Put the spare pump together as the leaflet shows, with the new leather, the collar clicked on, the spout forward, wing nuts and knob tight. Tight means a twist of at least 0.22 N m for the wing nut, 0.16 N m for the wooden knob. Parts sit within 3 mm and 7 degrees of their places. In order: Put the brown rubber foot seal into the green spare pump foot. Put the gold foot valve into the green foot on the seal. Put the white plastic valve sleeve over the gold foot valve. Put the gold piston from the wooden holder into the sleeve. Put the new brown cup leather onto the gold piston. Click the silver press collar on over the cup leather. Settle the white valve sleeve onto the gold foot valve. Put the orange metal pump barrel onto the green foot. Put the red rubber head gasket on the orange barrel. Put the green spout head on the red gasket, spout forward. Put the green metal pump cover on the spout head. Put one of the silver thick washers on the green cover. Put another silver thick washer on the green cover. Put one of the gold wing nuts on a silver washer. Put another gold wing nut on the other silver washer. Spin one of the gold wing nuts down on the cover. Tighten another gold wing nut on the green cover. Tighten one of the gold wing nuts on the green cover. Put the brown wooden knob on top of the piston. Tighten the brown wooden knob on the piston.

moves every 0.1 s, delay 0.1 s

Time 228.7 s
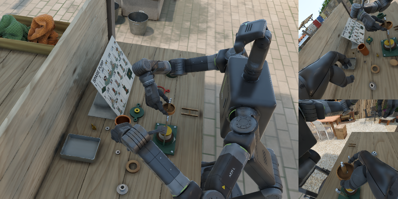C545 R536752483569572492484503401039t514509625i515581625m506545563r490543556l478542551e555750558 L493726411498600508540509409028t515475624i524431626m506432625r490460566l479461559e559716347

R503532500
R502532500
R501532500
R500532500
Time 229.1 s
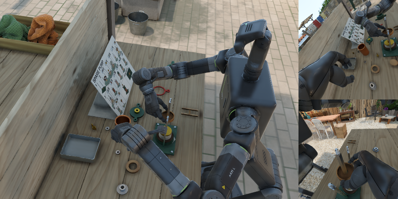C545 R537767483569572492485504401039t514509625i515581625m506545563r490543556l478542551e560757558 L493726411498600508540509409028t515475624i524432626m506432625r490460566l479461559e559716347

R501531500
R501531500
R501528500
R501523500
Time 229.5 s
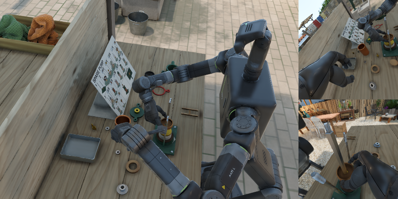C545 R537779482569572492484504401039t514509625i515581625m506545563r490543556l478542551e563760558 L493726411498600508540509409028t515475624i524431626m506432625r490460566l479461559e559716347

R501517500
R501512500
R502510500
R501507500
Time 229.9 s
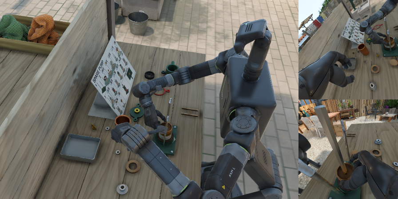C545 R537786482569572492485504401039t514509625i515581625m506545563r490543556l478542551e565763557 L493726411498600508540509409028t515475624i524431626m506432625r490460566l479461559e559716347

R501507500
R501507500
R501506500
hold
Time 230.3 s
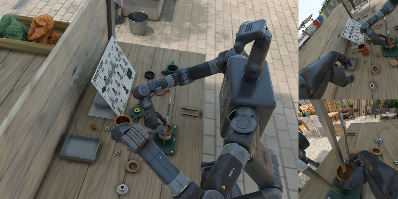C545 R537789482569572492485504401040t514509625i515581625m506545563r490543556l478542551e565764557 L493726411498600508540509409028t515475624i524432626m506432625r490460566l479461559e559716347

Rt501517499i501487499
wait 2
Rt501508500i501493500
Rt499500500i500500499
Rt500499500i500501500
Rt500499500i500502500
Rt500499500i500502500
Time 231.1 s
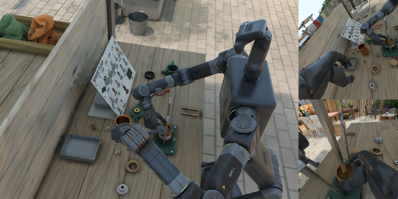C545 R537790482569572492484504401043t514506625i515582625m506545563r490543556l478542551e566764556 L493727411498600508540509409028t515475624i524431626m506432625r490460566l479461559e559716347

Rt500498500i500503500
R499498501
R494497502e494494500
R489495503t500501500i500503500m500499505r500499502l500499503
R485494504t500503500m500498507r500498506
R482492504m500498507r500499504l501498506
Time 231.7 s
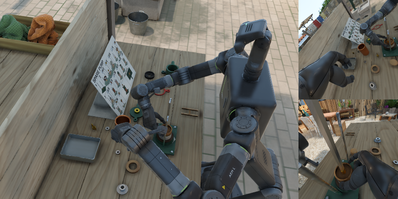C545 R533789483569572492485504401046t515504625i515586625m506544565r490542557l478541552e563761556 L493726411498600508540509409028t515475624i524432626m506432625r490460566l479461559e559716347

R478489505m500500506r500499503l501499503
R474484505m500500505r500500502
R472480504l500500502
R474480504r500500502
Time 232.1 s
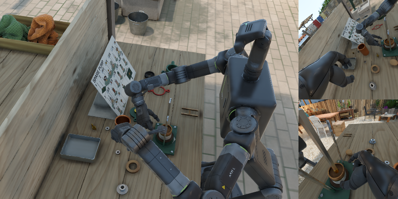C545 R525785484569572492484503401044t515506625i515587625m506543573r490541562l479540556e558758553 L493726411498600508540509409028t515475624i524432626m506432625r490460566l479461559e559716347

R476481504r500500502e480476493
R483486503r500500502l500500502e485478498
R492492503r500500502
hold
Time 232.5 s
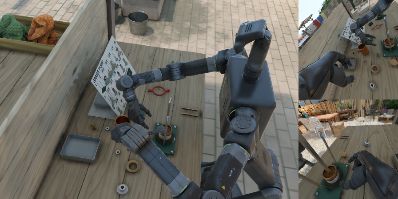C545 R515778485569572492484504401044t515507625i515587625m506543574r490541564l478539558e550749550 L493727411498600508540509409028t515475624i524432626m506432625r490460566l479461559e559716347

Rr500499501
hold
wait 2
Lt500501500i500498500
Lt499509502i498489502m499507496
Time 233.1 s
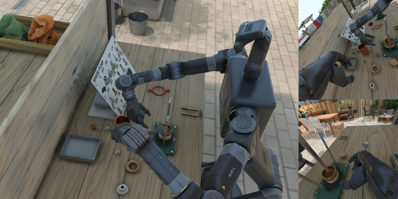C545 R515777485569572492484504401044t515507625i515587625m506543574r490540566l478539559e550748550 L493726411498600508540509409028t515475624i524431626m506432625r490460566l479461559e559716347

Lt500522502i497477502m499521478
Lt500531499i494473499m499523462
Lt500528497i493475496m499513461
Lm501504473
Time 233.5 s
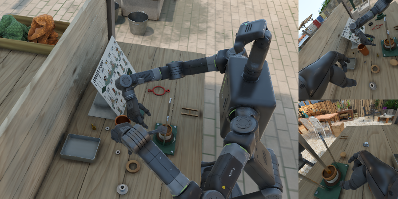C545 R515777485569572492484504401044t515507625i515587625m506543574r490540566l478539559e550748550 L493726411498600508540509409049t515495626i521409627m505452602r490460566l479461559e559716347

hold
Lm501501495
hold
R501496504500501502500 L500502500500499498500t500491501i499505501
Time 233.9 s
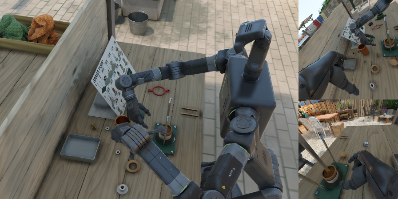C545 R515777485569572492484504401044t515507625i515587625m506543574r490540566l478539559e550748550 L493726411498600508540509409072t515512623i516394624m506456575r490460566l479461559e559716347

R502492511500503505500 L499508500501498495500t500485502i499511502
R503485522500506508500 L498519499503498491500t501485501i500511501
R504477533501508511500 L497531498504497488500t500488500i500512500
R504471541501509512500 L496542497505496486500t500490500i500511500
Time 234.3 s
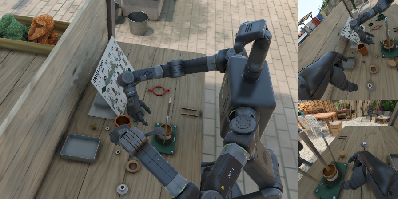C545 R515775489564576489480503402044t515507625i515587625m506543574r490540566l478539559e553748556 L493730411504599510542508410053t515499625i515405625m506457574r490460566l479461559e558717348

R504467545501509512500 L495549497505495486500i500512500
R504467546501509511500 L495552497505496486500t500495500i500506500
R503467547502509511500 L495551497505496486500t500497500i500505500
R503469547503508510500 L495550497505496486500i500504500
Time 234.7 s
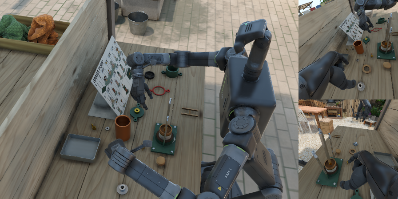C545 R515762509546587483466499406044t515507625i515587625m506543574r490540566l478539559e564744577 L491752409525595519549505413036t515488625i515418625m506457574r490460566l479461559e558725350

R502468547503508510500 L494551496505496487500t500498500i500503500
R503469547503507510500e522480530 L494553496506496487500i500503500e491519513
R504469546503507510500 L494552496506496488500t501490499i501511499m500500498r500500498l500500499
R504469546503508510500 L495549497505496489500t500499500i500501500m500499500r500500501l500500501
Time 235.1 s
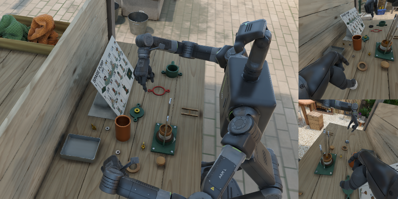C545 R515749528530594482456497410044t515507625i515587625m506543574r490540566l478539559e573736590 L489773408541586529555502416031t515486625i515423625m506457574r490460566l479461559e554734355

R504469546503508510500 L497546498505497490500i500497500m500500501r500500501
R504469546504508510500 L499538499503498493500m500500501r500500501
R504469545505508511500 L501529499501499496500t500501500
R504470543505509511500 L501518500500499499500
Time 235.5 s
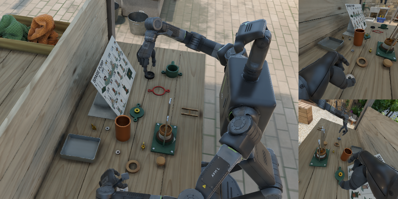C545 R515739544516597484447495415044t515507625i515587625m506543574r490540566l478539559e580731596 L488789408550579536558500418030t515485625i515423625m506456575r490460566l479461560e551740361

R504473539506509511500 L501508500
R504478532505508509500 L501501500
R502484523504507508500
R501490513503504505500
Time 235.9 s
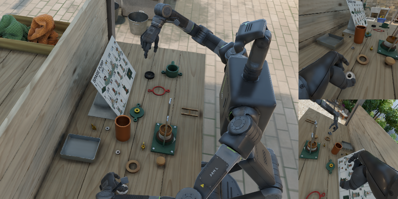C545 R516728560500599490438492422044t515507625i515587625m506543574r490540566l478539559e589725602 L488794407551578536559500419031t515485625i515422625m506456574r490460566l479461560e550742362

hold
R501498501
hold
hold
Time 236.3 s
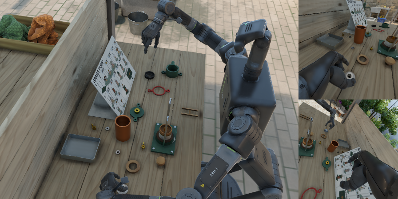C545 R515726564495600493436491424044t515507625i515587625m506543574r490540566l478539559e591724603 L488794408551578536559500419031t515485625i515422625m506456574r490460566l479461560e551742362

hold
L501499500
R502499499
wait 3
L500507500
L499516500
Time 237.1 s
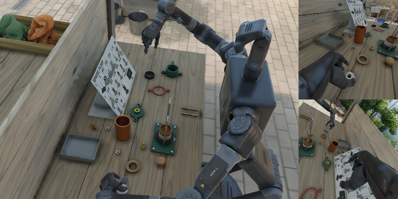C545 R516726563495600492436491424044t515507625i515587625m506543574r490540566l478539559e591724603 L488794408551578536559500419031t515485625i515422625m506456574r490460566l479461560e551742362

L500521500
L501521500500500501500
L501518500
L501514500
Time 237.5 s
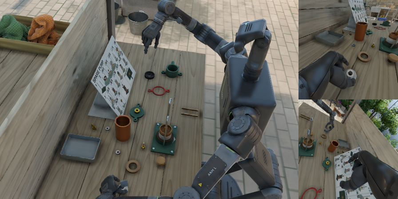C545 R516726563495600492436491424044t515507625i515587625m506543574r490540566l478539559e591724603 L488801408551578536558500419031t515485625i515422625m506456574r490460566l479461560e549745366

L501507500
L501502500
hold
hold
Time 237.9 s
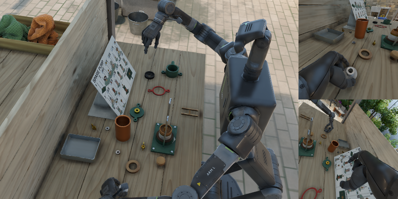C545 R516726563495600492436491424044t515507625i515587625m506543574r490540566l478539559e591724603 L488806408550578536559500419031t515485625i515422625m506456574r490460566l479461560e549747368

hold
Lt500494500i500505500
hold
Li500505500
Lt500495500i500504500
Lt500496500i500504500
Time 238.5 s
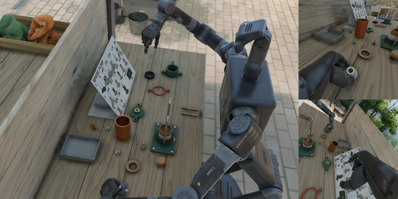C545 R516726563495600492436491424044t515507625i515587625m506543574r490540566l478539559e591724603 L488806408550578536559500419022t515479625i515427625m506457574r490460566l479461560e549747367

Lt500496500i500504500
Lt500495500i500504500
Lt500495500i500504500
Lt500499500i500504500
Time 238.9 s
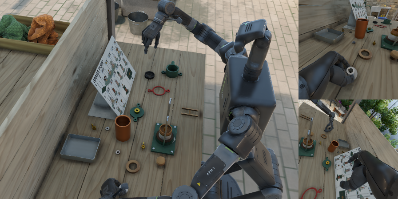C545 R516726563495600492436491424044t515507625i515587625m506543574r490540566l478539559e591724603 L488806408550578536559500419015t515474625i515432625m506457574r490460566l479461560e549747367

Li500505500
Lt500494498i500504499l500500499
Lt501487497i501510497m500500497r500500497l500500498
Lt501485496i501510497l501500497
Li501511497m500500497r500500497
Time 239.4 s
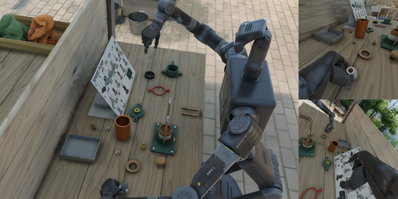C545 R516726563495600492436491424044t515507625i515587625m506543574r490540566l478539559e591724603 L488806408550578536559500419012t515473624i515434625m506456574r490460566l478461559e549747367

Li502511497m500500497r500500497l501499497
Lt501486497i502512497m500500497r500500497
Lm500500497r500500497l500500498
Lt502486496i502513496m500500497r500500497l500500498
Lt502485496m500500497l500500498
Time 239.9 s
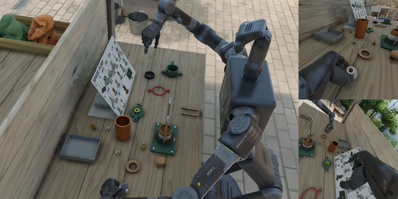C545 R516726563495600492436491424044t515507625i515587625m506543574r490540566l478539559e591724603 L488806408550578536559500419011t515471624i515434625m507456568r490460560l479460555e549747367

Li502514496m500500497r500499497l500499498
Lm500500497l500499498
L501497500t502484495i502515495
L500490498m500499498r500499499l500499499
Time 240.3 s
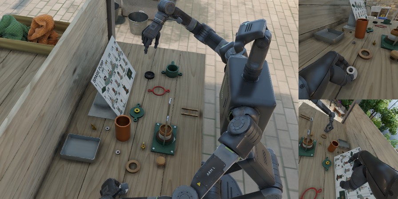C545 R516726563495600492436491424044t515507625i515587625m506543574r490540566l478539559e591724603 L488805408550578536558500419011t515471624i515434625m507456564r490459557l478459552e549747367

L499480497i502516495
L503469501500502500500r500498499e503486487
L509463508500504500500t502483495i503517495e506484483
L518461519500505500500t502481494i503519494
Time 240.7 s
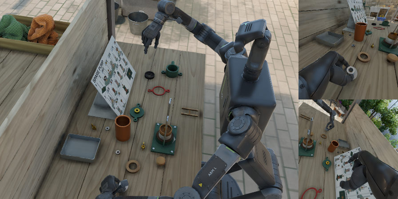C545 R516726563495600492436491424044t515507625i515587625m506543574r490540566l478539559e592724603 L488797408551578535557500418011t515471624i515434625m507455563r490458556l478458551e550744365

L525463529501506500500t502479493i503520493
L530462534501507500500i503521493
L529460534501507500500
L526460533500507499500
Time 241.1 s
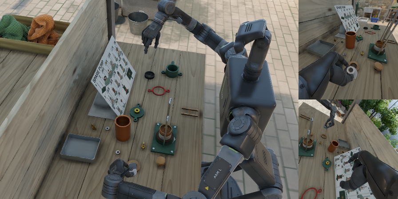C545 R516726563495600492436491424044t515507625i515587625m506543574r490540566l478539559e591724603 L500780421554579530549500413011t515470624i515435625m507455563r490457556l478458551e555738356

L523460534500506499500
L521459535501506500500e492490502
L520460534501506500500e490490504
L520460535501507500500
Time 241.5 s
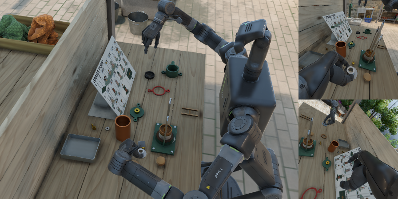C545 R516726563495600492436491424044t515507625i515587625m506543574r490540566l478539559e591724603 L508764434556579525541500409011t515470624i515435625m507455563r490457556l478458551e553734356

L521461537500507499500
L520461537500506499500
L519461538500506500500
L520462538501506500500
